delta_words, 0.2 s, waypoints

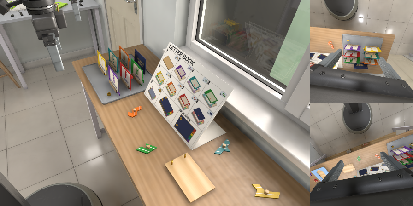R -269 296 529, 0 100 0, -36 0 93, 110. L -344 331 962, 0 100 0, -36 0 93, 110. Base. Camera 730, 0 67 75, 100 0 0

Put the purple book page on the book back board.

R right 0 L right 0 B501500500
